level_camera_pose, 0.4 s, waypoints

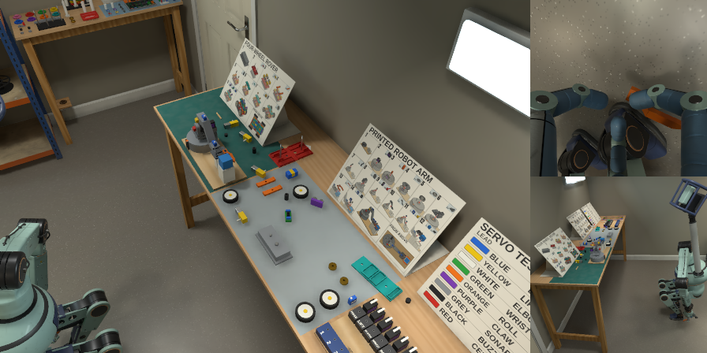R -1015 1904 873, -8 95 -30, 71 26 65, 26, tips 0 -21 132, 18 11 133, -18 11 133. Base. Camera 2008, -1 70 71, 100 1 0
R246976468492595470571526565026t500500500i500500500m500500500 B500500500

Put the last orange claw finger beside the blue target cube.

R246973469494597475568522570029t500499501i501501500m499500500
